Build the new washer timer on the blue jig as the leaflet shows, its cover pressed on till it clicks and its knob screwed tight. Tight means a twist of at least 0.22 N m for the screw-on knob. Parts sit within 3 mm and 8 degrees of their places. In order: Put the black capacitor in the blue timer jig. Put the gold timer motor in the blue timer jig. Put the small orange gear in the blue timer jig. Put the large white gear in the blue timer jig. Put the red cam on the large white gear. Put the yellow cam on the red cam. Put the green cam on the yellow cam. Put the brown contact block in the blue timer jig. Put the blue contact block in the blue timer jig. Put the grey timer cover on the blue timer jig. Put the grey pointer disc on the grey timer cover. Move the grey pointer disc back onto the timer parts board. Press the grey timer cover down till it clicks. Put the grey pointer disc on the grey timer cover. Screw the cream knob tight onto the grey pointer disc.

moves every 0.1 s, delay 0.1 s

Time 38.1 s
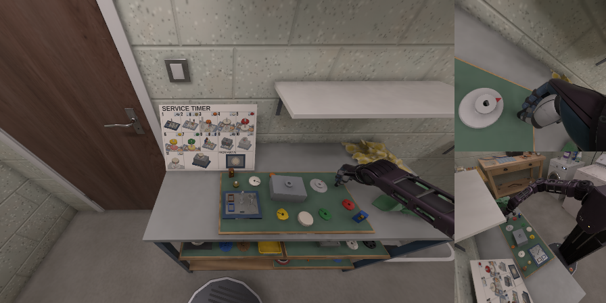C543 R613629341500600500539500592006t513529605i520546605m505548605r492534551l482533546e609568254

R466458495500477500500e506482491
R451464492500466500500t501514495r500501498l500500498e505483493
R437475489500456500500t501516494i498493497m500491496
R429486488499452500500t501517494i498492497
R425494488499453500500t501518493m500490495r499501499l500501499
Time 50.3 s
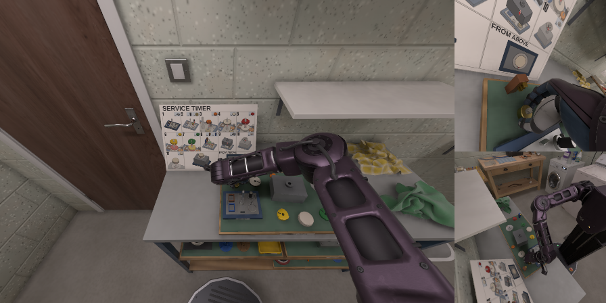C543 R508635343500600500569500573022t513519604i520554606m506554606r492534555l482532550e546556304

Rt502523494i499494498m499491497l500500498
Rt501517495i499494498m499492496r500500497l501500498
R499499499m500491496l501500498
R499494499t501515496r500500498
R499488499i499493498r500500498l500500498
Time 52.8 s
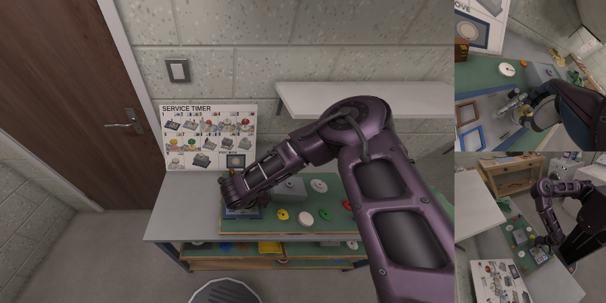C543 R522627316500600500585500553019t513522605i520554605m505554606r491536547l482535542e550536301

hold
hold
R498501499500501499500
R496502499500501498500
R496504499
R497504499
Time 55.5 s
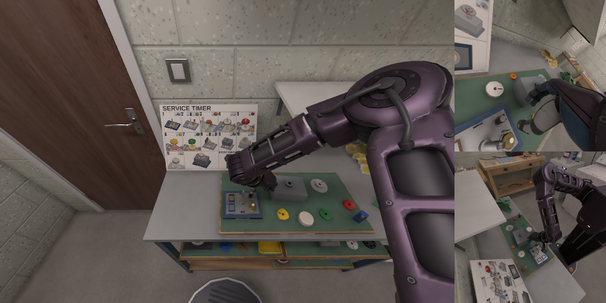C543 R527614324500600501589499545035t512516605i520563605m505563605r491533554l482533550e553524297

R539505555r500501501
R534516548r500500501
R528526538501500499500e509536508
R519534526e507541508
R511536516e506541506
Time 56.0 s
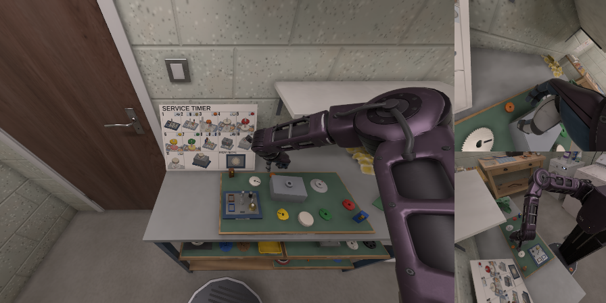C543 R545616349499600499590501544035t512516605i520563605m505563605r492534555l482533550e561534298

R504529507e504533504
R500520502e501520502
R499510499
hold
hold
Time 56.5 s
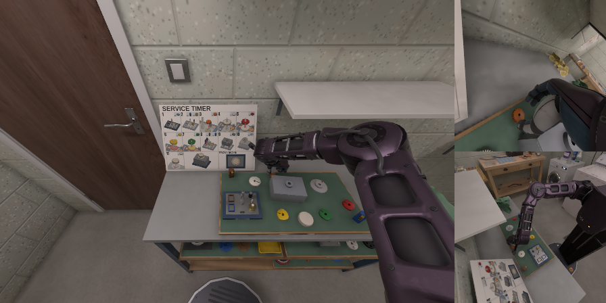C543 R550630355500600500590500544035t512516605i520563605m505563605r492534556l482533550e563547300

hold
R499503499t500496500i500504500m500503500
R499507499
R498513499e501513500
R498516499e504519499
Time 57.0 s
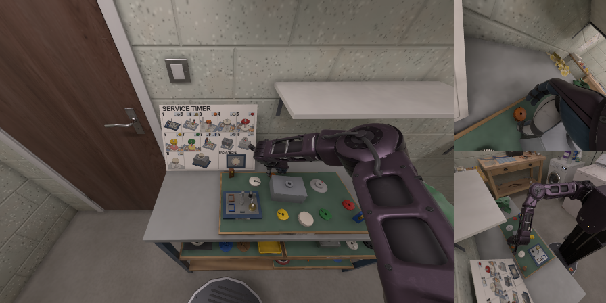C543 R550632355500600500590500544041t512513605i520566605m505566605r492534556l482533550e563548300

R499513499
R500508498
R499503499
hold
hold
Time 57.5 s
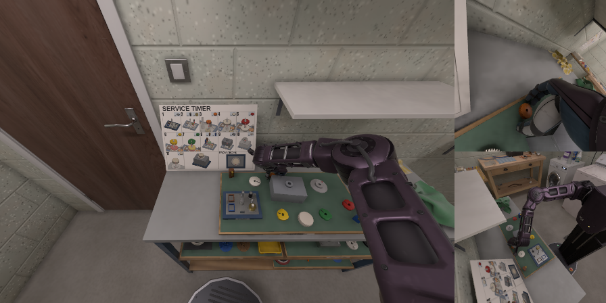C543 R549637354500600500590500544042t512512605i520567605m505566605r492534556l482533550e563554300

hold
R499500499
hold
R499500499
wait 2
Rt500506500i500495500m500495500
hold
Ri500495500
Rt500506500i500494500m500495500
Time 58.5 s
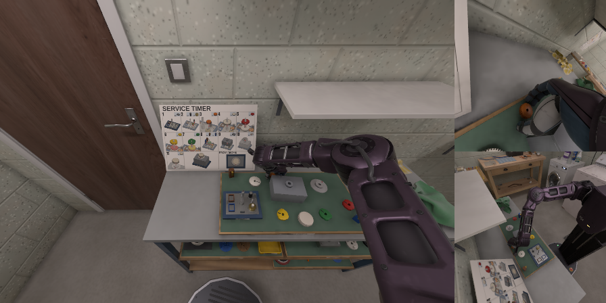C543 R549637354500600500590500544037t512514605i520563605m505563605r492534556l482533550e563554300

Rt500506500i500494500m500495500
Ri500494500
Rt500507499i500494500m500495500
Rt500508499i500494500m501495500
Ri499494500
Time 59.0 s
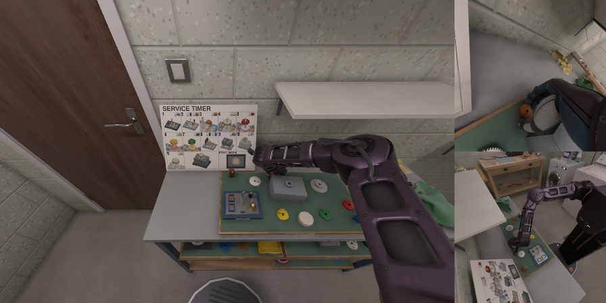C543 R549637354500600500590500544027t512517605i520556605m505557605r492534556l482533550e563554300

Rt500503500i499494500m500495500
Rt501503499i499497499m500499499
Rt501509498i499496498m499496498r500500499l500500499
Rt502516496i499494497m500495497r500500497l500500498
Rt502517495i499492497m500494497
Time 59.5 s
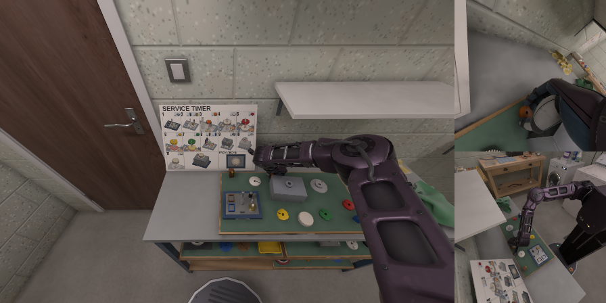C543 R550637354500600500590500544020t512520605i520551606m505553605r492534556l482533550e563554300

Rm500493498l501500498
Rr500500498l501500498
Rt501516496r500500498
R499502500r500500498l500500498
hold
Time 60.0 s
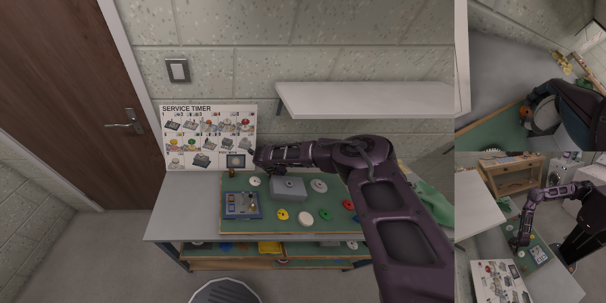C543 R549637354500600500590500544017t512522604i521551605m505552605r492533552l483533547e563554300

Rr500500498l500500498
hold
hold
R499497499r500501498l500501498
R499489499
R499474499
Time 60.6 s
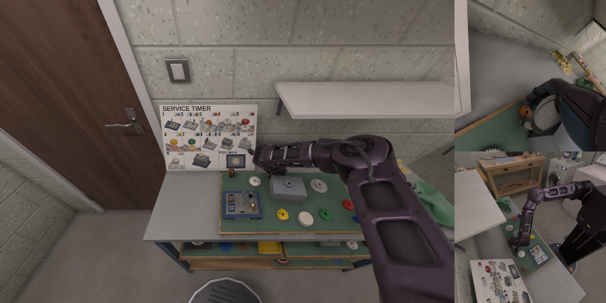C543 R549637354500600500590500544017t512522604i521551605m505553605r492533549l482533545e563554300

R498461498500499500500
R494453493e508466494
R488453487500497500500m500493497r500501499l500501500e506464493
R478461475500495500500e499460493
R469471463500493500500e494461493
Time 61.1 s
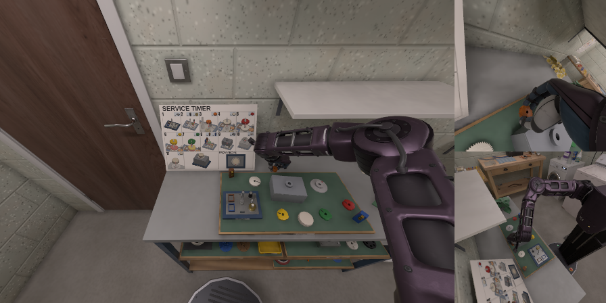C543 R548620352500600501589500546017t512522604i521551605m505553605r492534548l482534543e566542298

R458484451500491500500e481462496
R453493444499490500500r499501500e473470499
R454499445499491500500e466473500
R460501452499492500500e465480501
R470504464499494500500e471490502
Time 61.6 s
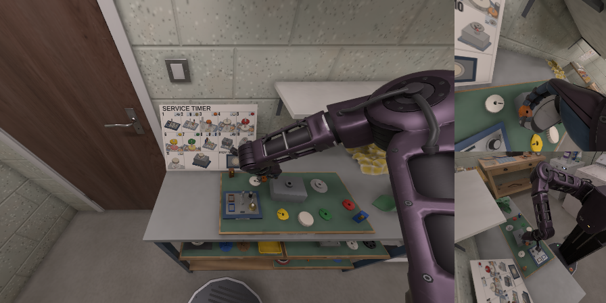C543 R530612331500600501581499558017t512522604i521551605m506553605r491536547l482535543e558525296

R480509477499496500500
R490518488499498500500
R496524495
R499522499
R499516500e501517506
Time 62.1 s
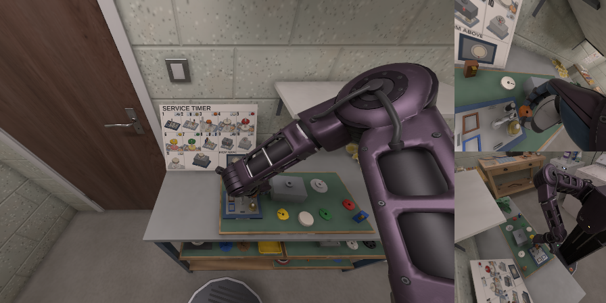C543 R521616321500600501578499563017t512522604i521551605m506553605r491536547l482535543e549526298

R499510500
R499505499
R500502499
R499501499
Rt503516496
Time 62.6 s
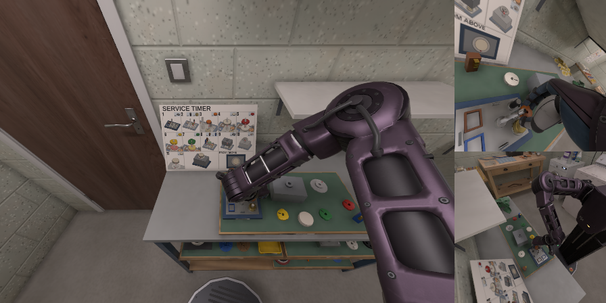C543 R521623321500600500578500563017t512522604i521551605m506553605r491536547l482535543e549531300

hold
hold
R500500499
R502502499
R502504499
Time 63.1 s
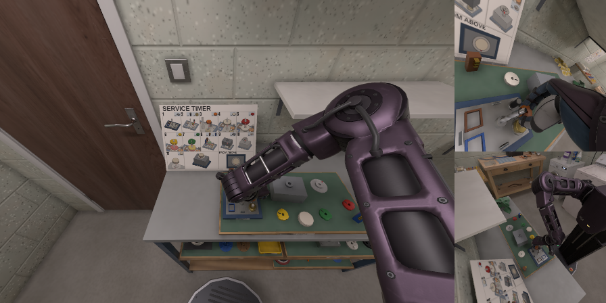C543 R521623321500600500578500563017t513522605i521551605m506552605r491536547l482535543e549531300

R501505500
R500505500
R499505499
R499503499
hold
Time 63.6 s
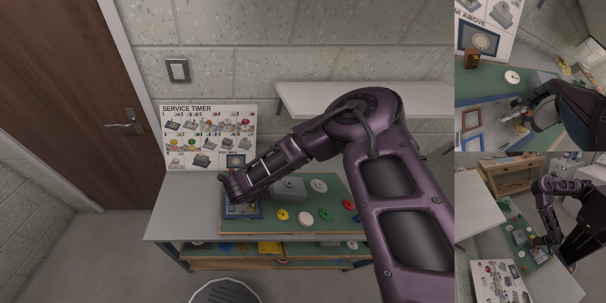C543 R522625321500600500578500563017t513522605i521551605m506552605r491536547l482535543e550533301

hold
R499503500
R499506500
R499508499
R499507499e503510502
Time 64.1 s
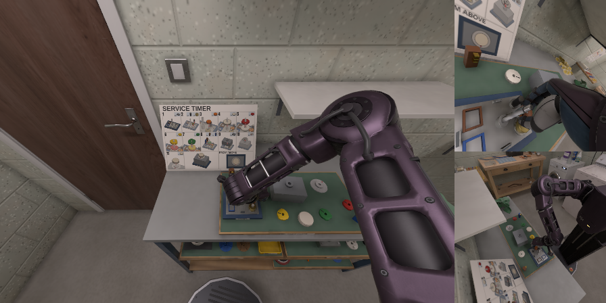C543 R522627321500600500578500563017t513522605i521551605m506552605r491536547l482535543e549535301

Rt501516495i498493498m499492496e504509501
hold
hold
R499500499
hold
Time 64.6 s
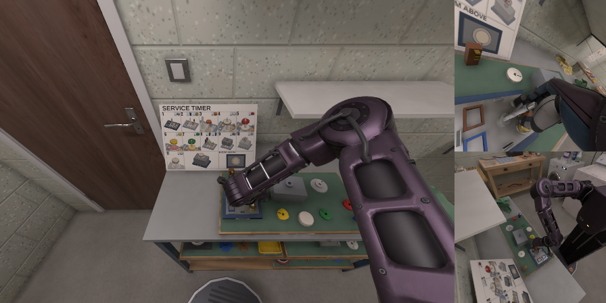C543 R522628321500600500578500563017t513522604i520552606m505552605r491536547l482535543e550537301

Rt500508498i499496499m500496499
R500499500t500499500i500499500m500499500
Rt500498500i500502500m500502500
Rt500496500i500504500m500504500
Rt500494500i500511500m500509500r500500501l500500501
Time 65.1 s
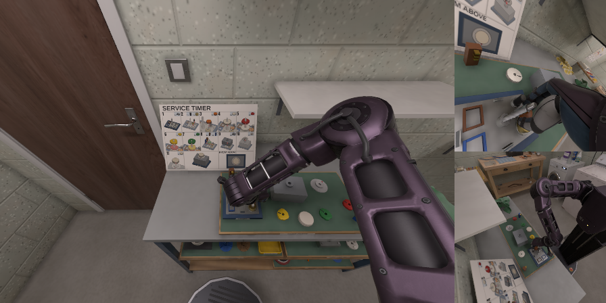C543 R522628321500600500578500563021t513520605i520553606m505554605r491536547l482535543e551537301

Rr500499504l500499503
R499496499500497500500t500499500i500506500r500499503
R499490499500493500500r500499505l501498504
R499479499500484500500i500499500r500499504l501499503
R499465499500474500500r500499504l501499503
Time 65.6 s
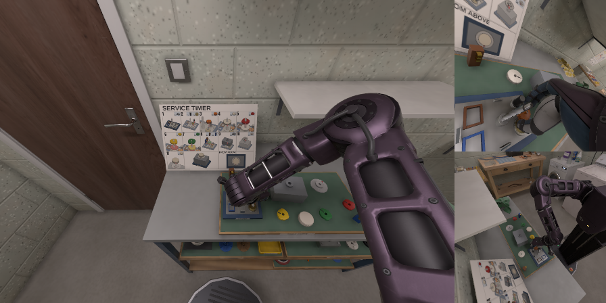C543 R522626321500600500574500567033t513516605i520562606m505562605r491534552l482533547e551535301

R499460499500462500500r500500502
R499465499500453500500r500500502e550480477
R500477502500447500500l500500501e562499475
R502489509500444500500e570520473
R506498521500444500500e561527473
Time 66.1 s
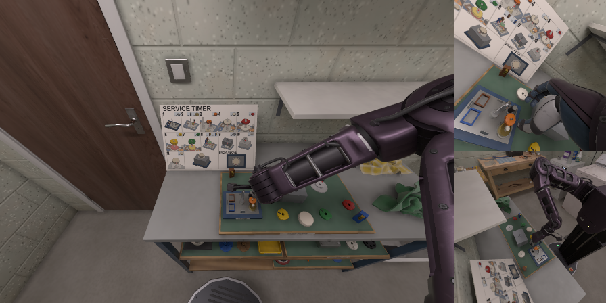C543 R522611321500600500513500599033t513517605i520561606m505562605r491534556l482532550e569525292

R509504535500445500500e538514480
R510506541500453500500e509495492
R507507534501468501500e491491503
R504508525501480501500e485493508
R504511517500486500500e483496510
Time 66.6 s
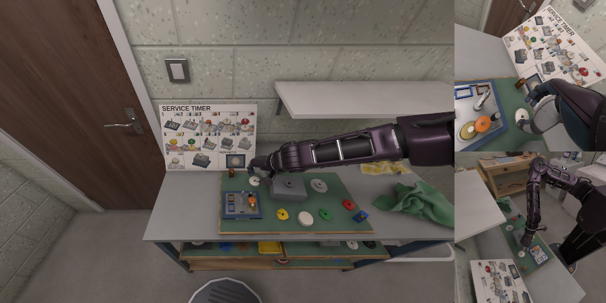C543 R525613335501600499445501584033t513517605i520561606m505562605r491534556l482532550e582528285

R504511516500488500500e480496511
R503510519501489500500e496514508
R503512520502488500500e517540503
R505525518500487500500e526563501
R506534514500488500500e516562502
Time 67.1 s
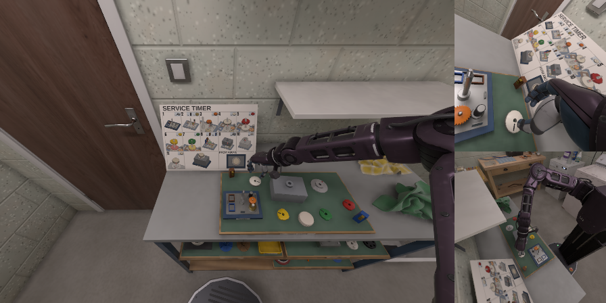C543 R527618344500600500429500571033t513517605i520561606m505562605r491534556l482532550e579533289

R503531509500492500500e505545503
R499520503
R498508499
R499503498
hold
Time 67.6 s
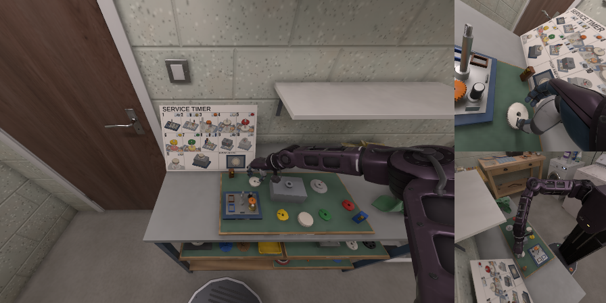C543 R529630347500600500421500562033t513517605i520561606m505562605r491534556l482532550e583552290

hold
Rt500498500i500502500m500502500
Rt500486500i500514500m500514500
R498500499t500484500i500516500m500516500
hold
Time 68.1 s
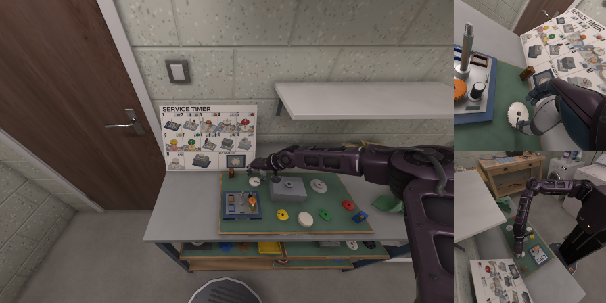C543 R529631348500600500422500562047t513510605i520569606m505569606r491534556l482532550e583552290

R499500500
hold
hold
R499502499
R498505499
R498511499500501500500
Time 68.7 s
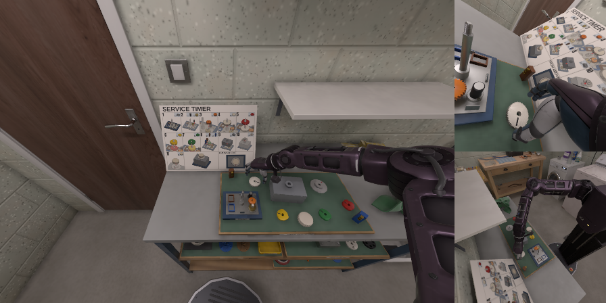C543 R529631348500600500421500562065t513500604i520578606m505578605r491534556l482532550e582552290

R498515499
R499515499
R499509499
R499504499
hold
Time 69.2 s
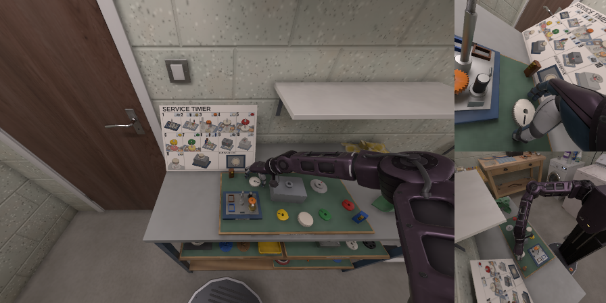C543 R528637347500600500422500563065t513500604i520578606m505578605r491534556l482532550e581556291

hold
Rt500502500m500498500
Rt500505500i500497499m500495500
Rt500505500
Rt500505500i500497500m500495500
Rt500505500i500494500m500495500
Rt500505500m500495500
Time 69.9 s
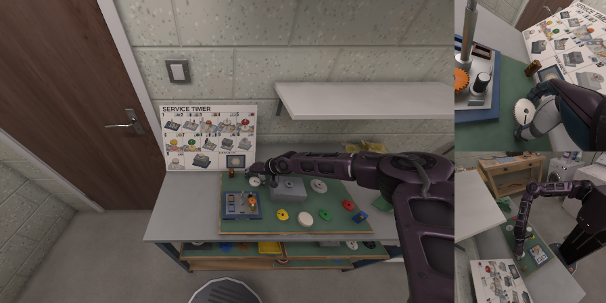C543 R528637347500600500422500563057t513505604i520575605m505574605r491534556l482532550e581557291

Rt500504500m500495500
Rt500504500i500495500m500495500
Rt500504500i500495500m500495500
Rt500504500i500495500m500495500
Rt500499500i499500500m500495500
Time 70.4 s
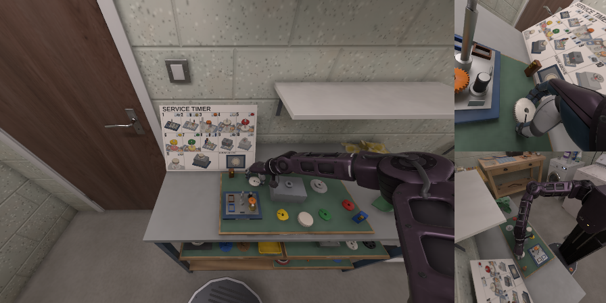C543 R528637347500600500422500563044t513511605i520567605m505567605r491534556l482532550e581557291

Rt500506500i499497500m500498500
Rt501516498i499493499m500494498r500500498l500500498
Rt502525495i499489498m500490497l501500498
Rt502525495i499488498m500489497r500500497
Rt502525494i499486498m500488497l501501498
Rr500500498
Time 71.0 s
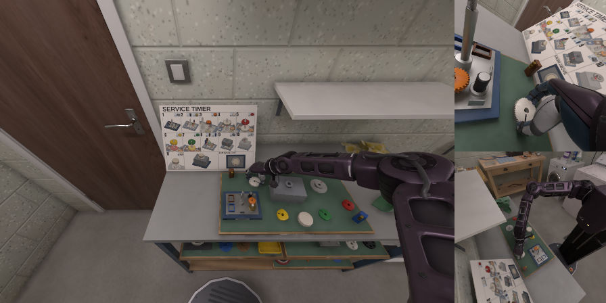C543 R528637347500600500422500563040t513513605i520566605m505565605r491534553l483532548e581557291

R498500499r500500498l500500498
R498502499r500500498l500500498
hold
Rt502525494r500500498l500501498
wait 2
R499497499r500501498l500501499
R499490499
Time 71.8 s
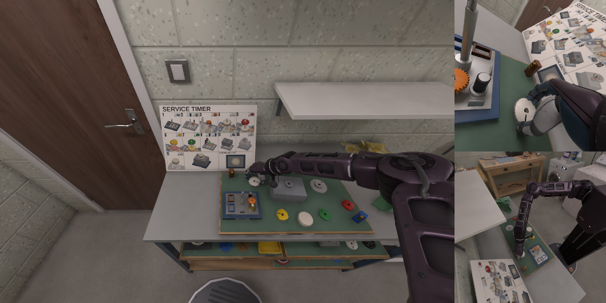C543 R528637348500600500422500563040t513512605i520565605m505564605r492534549l482534544e581557291

R498478497500503500500
R495467493501508500500e503468497
R492464489500513499500e500459496
R490466485500516500500r500501499l500500499e502467494
R489468483499519500500
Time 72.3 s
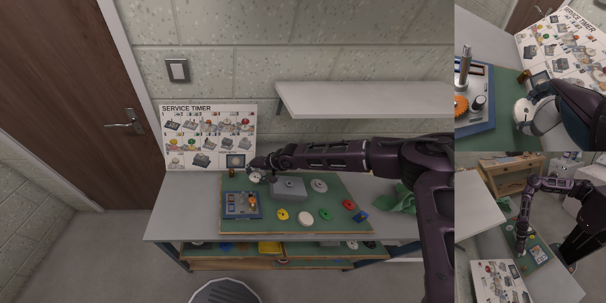C543 R527626345500600501428500569040t513513605i520565605m505564605r492535548l482535544e582545290

R485465477499528500500
R481461471500538500500
R477460466501545500500e494490502
R475464464501549500500e476482513
R476475465500546500500e459472519
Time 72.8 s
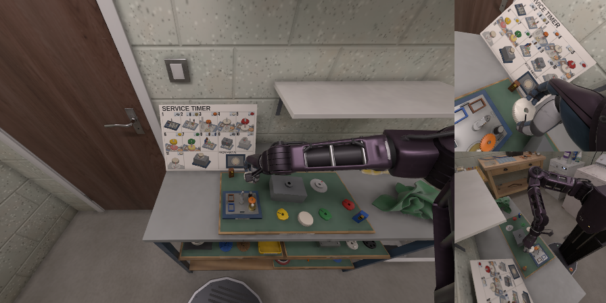C543 R519607332500600500477500597040t513513604i520565606m505564605r492535547l481535543e584538287

R480487469500540500500e449470519
R485499477500529499500e453473515
R491509485499519499500e461482510
R495513491499511499500e473491507
R498514496e483496505
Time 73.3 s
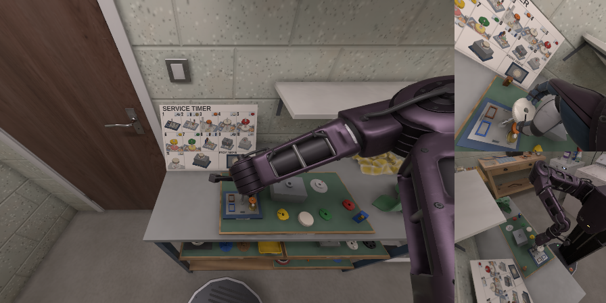C543 R512604322500600501527499596040t513513604i520565606m505564605r492535547l481535543e566527294

R499510498e491499503
R499506500t503525494i498486497r500501500e496501502
Re499502501
hold
R499500499
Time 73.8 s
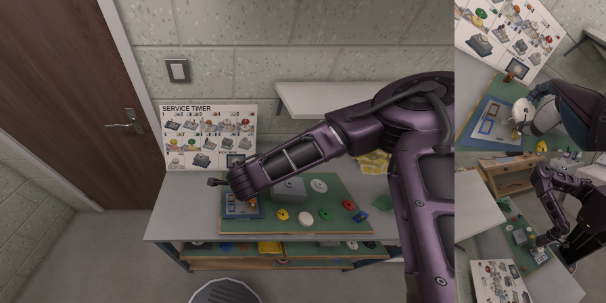C543 R512608321500600500531500595040t513513605i520565605m505564605r492536547l481535543e561527296

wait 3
R500502499
R501503499
R501505499
R500506500
R499507500
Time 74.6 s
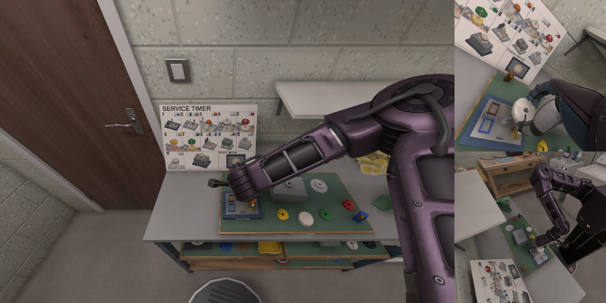C543 R512609321500600500531500595040t513513605i520565605m505564605r492536547l481535543e561528296

R499506500
R499506500
R499506500
R499506499
R499504499
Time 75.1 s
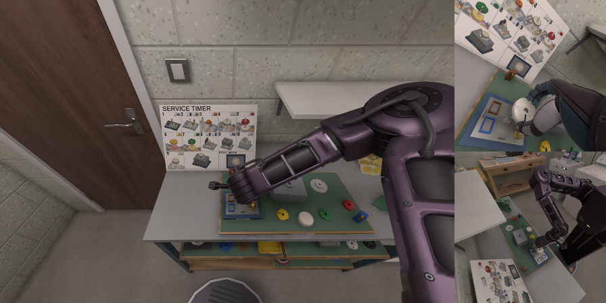C543 R512613321500600500531500595040t513513605i520565605m505564605r492536547l481535543e561530297

hold
hold
R499500499
hold
R499501499
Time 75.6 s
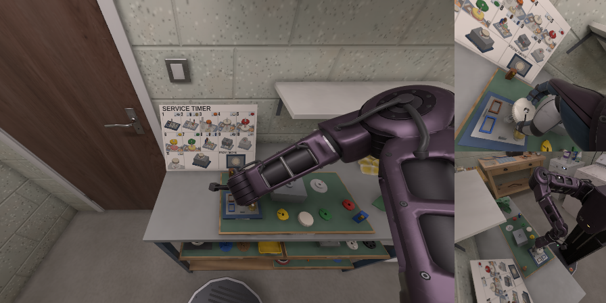C543 R513614321500600500531500595040t513513605i520565605m505564605r492536547l481535543e561531297

R499504499
R499509499e497505502
R499517499e496511504
R498524500e495518506
R498528500e495522507
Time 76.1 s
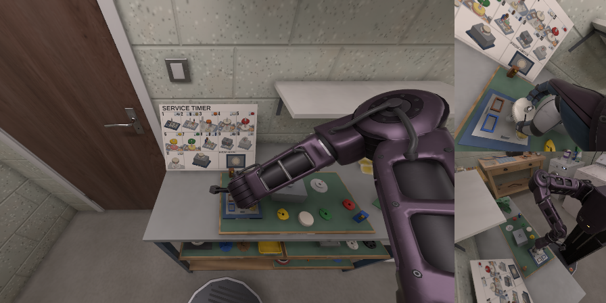C543 R513618321500600500531500595040t513513605i520565605m505564605r492536547l481535543e560533298

R499526499e496521506
R499519499e497517504
R499512499e499509503
hold
hold
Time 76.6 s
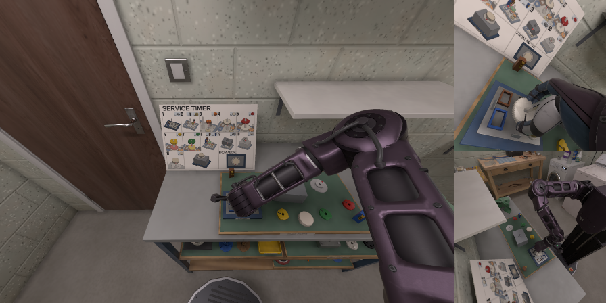C543 R513628321500600500531500595040t513513605i520565605m505564605r492536547l481535543e558542301

hold
Rt502523495i499487498m500490497
Rt501510499i499494499m500495499
Rt500499500i500501500m500501500
Rt500497500i500503500m500503500
Rt500496500i500504500m500504500
R499498500t500488500i500513500m500513500r500500501l500499502
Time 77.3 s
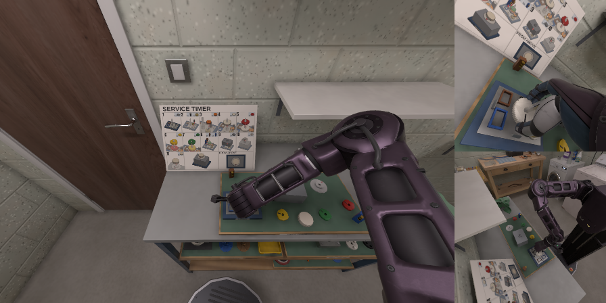C543 R513629321500600500531500595044t513511605i520567605m505566605r492536547l481535543e558543301

R499493500i500511500r500498505l501499504
R500485500t500492500r500499503l500499503
R506472499500502500500t500498500r500498505l501498503
R514462499500505500500r500499504l500499504e517468487
R529462499500511500500r500499504e524465482
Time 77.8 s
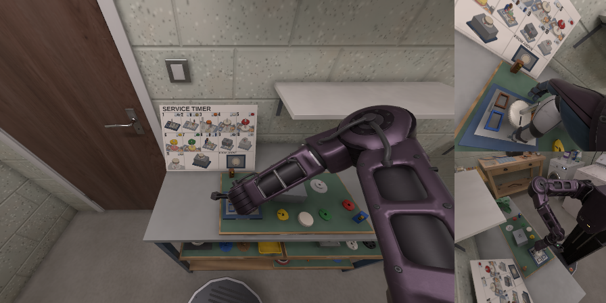C543 R513623321500600500531500595067t513499605i520579605m505579605r492535551l482533546e560539299

R544470499500517500500r500500502e525463478
R560483500500523500500r500500501e533473476
R571492501500527500500e540486474
R577498501500529500500e545497472
R578500500500529500500e544501470
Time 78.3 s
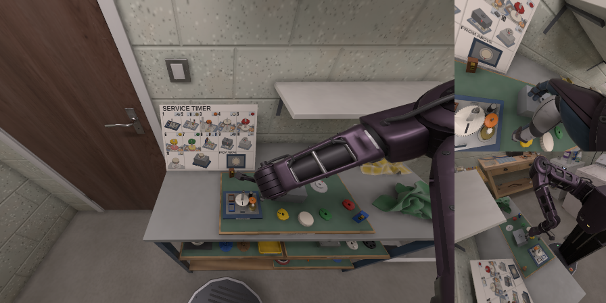C543 R536611321500600500557500582067t513500605i520579605m505579605r492534555l482533550e574525289

R578500500499529499500e540503469
R578500500499530499500e536504469
R578500500500530499500e532506470
R578501500500530499500e531511471
R579502501500529499500
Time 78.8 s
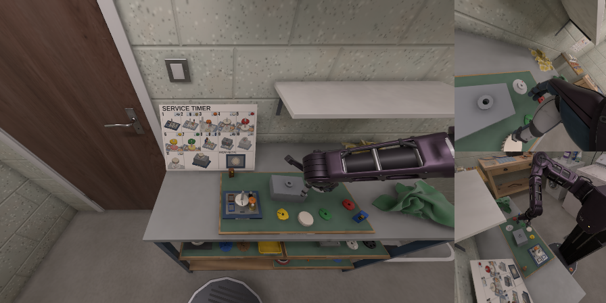C543 R569611321499600500587501550067t513500605i520579605m505579605r492534555l482533550e593526274

R577506500500529499500
R569516500500526499500
R557527500500522499500
R541537501500515499500
R526540500500510499500
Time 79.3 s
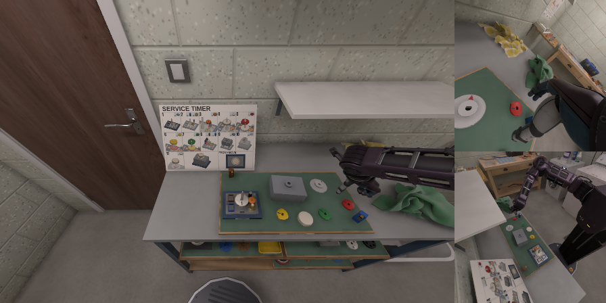C543 R607617321499600500600501503067t513500605i520579605m505579605r492534555l482533550e602535267

R511533500e501527506
R503522500e502521502
R500510500
R499503499
hold
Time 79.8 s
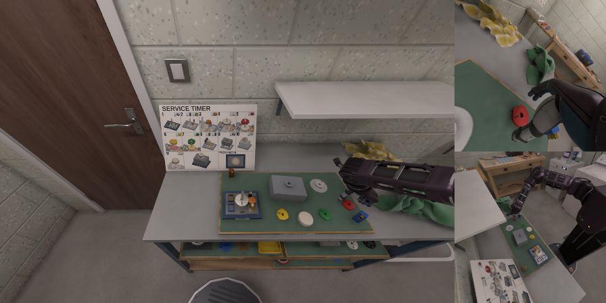C543 R614630321499600500600501494067t513500605i520579605m505579605r492534555l482533550e602546269

R498500499
hold
R499501499t500503500i500496500m501496500
R499504497
R499509496500501499500t500503500i500496500
R499515495i500499500m500499500
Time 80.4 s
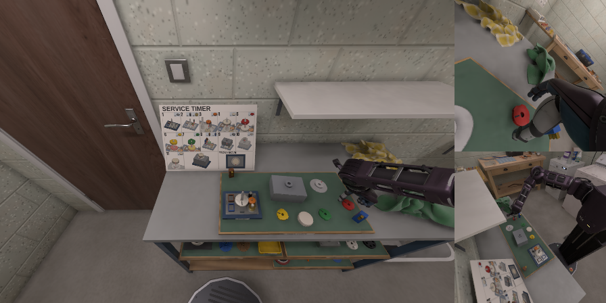C543 R615631321500600500600500494064t513501605i520577605m505577605r492534555l482533550e602546269

R499515496t500509500i500495500m500495499r500500499l501500499e501513500
R499510498t500503500i500498500m500498500r499500500l501500500e503514497
R499504499t500512499i499493500m500494499r500500499l500501499
Rt500496500i500502500m500502501r500500501l500500501
R499500499i500503500
